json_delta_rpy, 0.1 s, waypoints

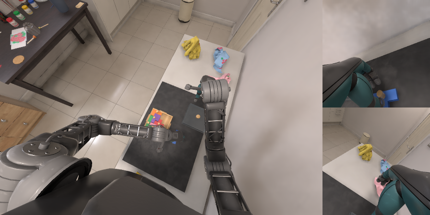R 527 -55 310, 0 0 -100, 100 0 0, 96, tips 15 -12 123, 21 106 124, 4 106 125, -13 107 122. L 270 -60 56, 2 -5 -100, -41 91 -5, 31, tips 15 -24 125, 23 -70 125, 6 -70 125, -10 -40 66. Camera 207 21 824, 28 13 -95, 41 -91 0

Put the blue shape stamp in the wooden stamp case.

{"right": {"position": {"x": 0.1, "y": -0.1, "z": 0.1}}, "left": {"position": {"x": 0.6, "y": 0.9, "z": -14.6}, "rotation": {"roll": -0.1, "pitch": -0.1, "yaw": 0.0}, "thumb": {"thumb_x": 0.1, "thumb_y": 0.2, "thumb_z": 0.0}, "index": {"index_x": -0.2, "index_y": 0.1, "index_z": 0.0}, "ring": {"ring_x": 0.0, "ring_y": 0.1, "ring_z": -0.4}}}
